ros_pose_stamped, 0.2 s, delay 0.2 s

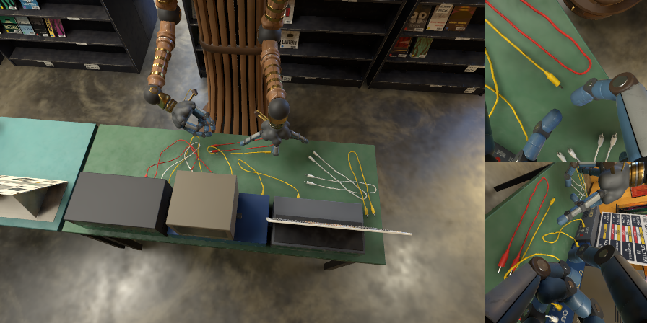R 468 -50 952, 31 86 -40, 87 -9 49, 0, tips 0 15 156, 17 0 179, 0 -24 111, -17 0 179. L 467 238 868, 0 1 -100, -99 -12 0, 25, tips 0 23 163, 146 0 157, 0 -22 163, -146 0 157. Base. Camera 1105 190 2061, -41 -7 -91, -10 99 -3
right_pose: {position: {x: 0.4675, y: -0.0501, z: 0.9524}, orientation: {x: -0.525, y: -0.652, z: -0.517, w: 0.178}}
right_gripper: {position: 0.0000}
right_thumb: {thumb_x: 0.0000, thumb_y: 0.0152, thumb_z: 0.1563}
right_index: {index_x: 0.0174, index_y: -0.0001, index_z: 0.1786}
right_middle: {middle_x: -0.0001, middle_y: -0.0238, middle_z: 0.1112}
right_ring: {ring_x: -0.0171, ring_y: 0.0000, ring_z: 0.1791}
left_pose: {position: {x: 0.4673, y: 0.2375, z: 0.8678}, orientation: {x: -0.750, y: 0.662, z: 0.003, w: 0.002}}
left_gripper: {position: 0.0254}
left_thumb: {thumb_x: 0.0000, thumb_y: 0.0226, thumb_z: 0.1627}
left_index: {index_x: 0.1461, index_y: -0.0002, index_z: 0.1575}
left_middle: {middle_x: 0.0004, middle_y: -0.0224, middle_z: 0.1625}
left_ring: {ring_x: -0.1461, ring_y: -0.0002, ring_z: 0.1574}
base: {forward: 0.0000, left: 0.0000, turn_left: 0.000}

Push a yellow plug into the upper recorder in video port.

right_pose: {position: {x: 0.4675, y: -0.0499, z: 0.9524}, orientation: {x: -0.525, y: -0.652, z: -0.517, w: 0.178}}
right_thumb: {thumb_x: 0.0000, thumb_y: 0.0197, thumb_z: 0.1493}
right_index: {index_x: 0.0173, index_y: -0.0002, index_z: 0.1786}
right_middle: {middle_x: -0.0001, middle_y: -0.0257, middle_z: 0.1131}
right_ring: {ring_x: -0.0178, ring_y: 0.0007, ring_z: 0.1793}
left_pose: {position: {x: 0.4719, y: 0.2301, z: 0.8501}, orientation: {x: -0.743, y: 0.670, z: 0.000, w: 0.000}}
left_gripper: {position: 0.0255}
left_thumb: {thumb_x: 0.0000, thumb_y: 0.0219, thumb_z: 0.1627}
left_middle: {middle_x: 0.0004, middle_y: -0.0225, middle_z: 0.1625}
left_ring: {ring_x: -0.1460, ring_y: -0.0002, ring_z: 0.1575}
base: {forward: -0.0001, left: 0.0000, turn_left: 0.000}
